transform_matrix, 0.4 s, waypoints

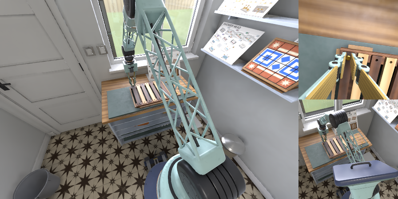R 904 86 87, 0 0 -100, 1 -100 0, 14. Camera 55 185 749, 64 -21 -74, -32 -95 0
matrix: 1.000 0.005 -0.003 0.904 0.005 -1.000 0.003 0.086 -0.003 -0.003 -1.000 0.087; gripper: 0.014

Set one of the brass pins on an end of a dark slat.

matrix: 1.000 0.002 -0.005 0.904 0.002 -1.000 0.002 0.086 -0.005 -0.002 -1.000 0.086; gripper: 0.026
